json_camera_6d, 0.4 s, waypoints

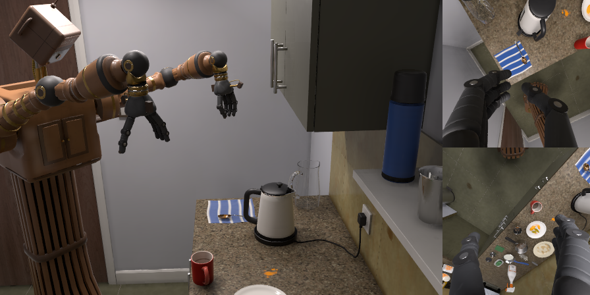R -236 -18 1309, 3 94 35, 70 -27 67, 126, tips 0 -75 145, 23 74 147, 0 74 147, -23 74 147. L 24 -148 1891, 16 96 21, -51 26 -82, 18, tips 0 19 145, 23 -17 147, 0 -17 147, -23 -17 147. Camera 986, -3 -94 -35
{"right": {"position": [-0.236, -0.018, 1.309], "rotation": [-0.718, -0.222, 0.659, 0.695, -0.268, 0.667], "gripper": 0.126, "thumb": [0.000, -0.075, 0.145], "index": [0.023, 0.074, 0.147], "middle": [0.000, 0.074, 0.147], "ring": [-0.023, 0.074, 0.147]}, "left": {"position": [0.024, -0.148, 1.891], "rotation": [0.843, -0.017, -0.537, -0.514, 0.265, -0.816], "gripper": 0.018, "thumb": [0.000, 0.019, 0.145], "index": [0.023, -0.017, 0.147], "middle": [0.000, -0.017, 0.147], "ring": [-0.023, -0.017, 0.147]}}

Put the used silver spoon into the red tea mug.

{"right": {"position": [-0.236, -0.018, 1.309], "rotation": [-0.718, -0.222, 0.659, 0.695, -0.268, 0.667], "gripper": 0.126, "thumb": [0.000, -0.075, 0.145], "index": [0.023, 0.074, 0.147], "middle": [0.000, 0.074, 0.147], "ring": [-0.023, 0.074, 0.147]}, "left": {"position": [0.109, -0.034, 1.940], "rotation": [0.945, -0.141, -0.296, -0.259, 0.234, -0.937], "gripper": 0.018, "thumb": [0.000, 0.019, 0.145], "index": [0.023, -0.017, 0.147], "middle": [0.000, -0.017, 0.147], "ring": [-0.023, -0.017, 0.147]}}
